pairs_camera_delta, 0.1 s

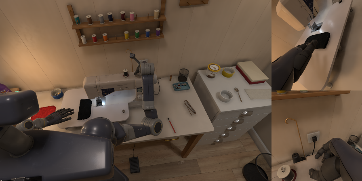R 9 -126 991, -47 32 83, 52 -65 55, 16, tips 15 25 124, 15 69 125, 6 43 74, -10 40 66, -21 39 59. L -492 226 1016, 9 51 85, -60 71 -36, 29, tips 56 -104 74, 27 -144 97, 4 -153 101, -18 -145 98, -40 -123 85. Base. Camera 1749, -4 -64 -77

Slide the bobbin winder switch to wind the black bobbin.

R: position x=+0 y=+6 z=+8 rotation rx=-0.1 ry=-0.3 rz=-0.4 grip=-1 thumb thumb_x=+0 thumb_y=+1 thumb_z=+0 index index_x=+0 index_y=+0 index_z=+0 middle middle_x=+0 middle_y=+1 middle_z=+0 ring ring_x=+0 ring_y=+0 ring_z=+0 little little_x=+0 little_y=+0 little_z=+0 | L: position x=+0 y=+0 z=+0 grip=-1 thumb thumb_x=+0 thumb_y=+0 thumb_z=+0 index index_x=+0 index_y=+1 index_z=+1 middle middle_x=+0 middle_y=+0 middle_z=+0 ring ring_x=+0 ring_y=+0 ring_z=+0 little little_x=+0 little_y=+0 little_z=+0 | base forward=+0 left=+0 turn_left=+0.0
